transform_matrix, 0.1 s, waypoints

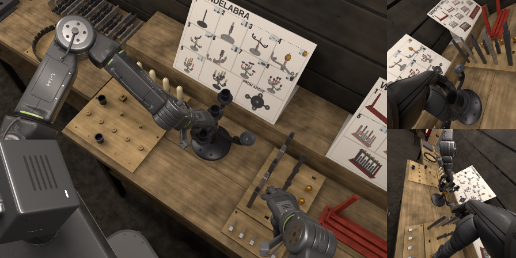R 471 -225 324, 0 0 -100, 44 90 0, 81, tips 13 -10 103, 18 89 104, 3 89 105, -11 90 102, -24 88 86. L 512 89 200, -2 0 -100, -98 18 2, 36, tips 13 -15 105, 20 -63 106, 6 -64 105, -8 -34 55, -18 -32 49. Base. Camera 188 -290 1190, 28 37 -89, 80 -59 1
right matrix: -0.898 0.441 -0.001 0.471 0.441 0.898 0.000 -0.225 0.001 0.000 -1.000 0.324; gripper: 0.081; thumb: 0.013 -0.010 0.103; index: 0.018 0.089 0.104; middle: 0.003 0.089 0.105; ring: -0.011 0.090 0.102; little: -0.024 0.088 0.086
left matrix: -0.182 -0.983 -0.016 0.512 -0.983 0.182 -0.002 0.089 0.005 0.015 -1.000 0.200; gripper: 0.036; thumb: 0.013 -0.015 0.105; index: 0.020 -0.063 0.106; middle: 0.006 -0.064 0.105; ring: -0.008 -0.034 0.055; little: -0.018 -0.032 0.049
base: 0.000 0.000 0.000

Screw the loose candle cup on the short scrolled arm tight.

right matrix: -0.898 0.441 -0.002 0.471 0.441 0.898 0.002 -0.226 0.002 0.001 -1.000 0.324
left matrix: 0.211 -0.978 -0.004 0.513 -0.978 -0.211 0.003 0.088 -0.004 0.003 -1.000 0.201; gripper: 0.028; thumb: 0.013 -0.020 0.105; index: 0.020 -0.058 0.106; middle: 0.006 -0.059 0.105; ring: -0.008 -0.034 0.056; little: -0.018 -0.032 0.050
